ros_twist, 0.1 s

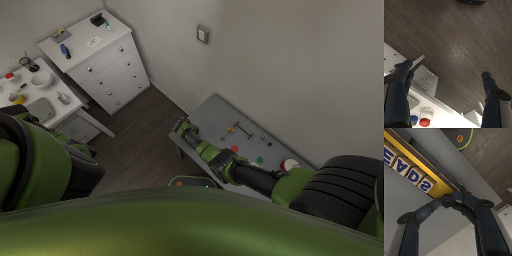R 426 35 66, 1 2 -100, -15 99 2, 17, tips 0 -19 145, 12 15 146, -12 14 146. L 250 741 262, 0 0 -100, -100 0 0, 126, tips 0 75 145, 12 -74 147, -12 -74 147. Base. Camera 90 8 1029, 39 3 -92, 8 -100 0

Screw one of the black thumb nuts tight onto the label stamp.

right_twist: {linear: {x: -0.006, y: 0.000, z: -0.001}, angular: {x: 0.00, y: 0.02, z: 0.34}}
right_gripper: {position: 0.016}
right_thumb: {thumb_x: 0.000, thumb_y: -0.041, thumb_z: 0.010}
right_index: {index_x: 0.000, index_y: 0.030, index_z: 0.010}
right_middle: {middle_x: 0.000, middle_y: 0.029, middle_z: 0.011}
left_twist: {linear: {x: 0.000, y: 0.000, z: 0.000}, angular: {x: 0.00, y: 0.00, z: 0.00}}
left_gripper: {position: 0.126}
left_thumb: {thumb_x: 0.000, thumb_y: 0.000, thumb_z: 0.000}
left_index: {index_x: 0.000, index_y: 0.000, index_z: 0.000}
left_middle: {middle_x: 0.000, middle_y: 0.000, middle_z: 0.000}
cmd_vel: {linear: {x: 0.000, y: 0.000}, angular: {z: 0.00}}
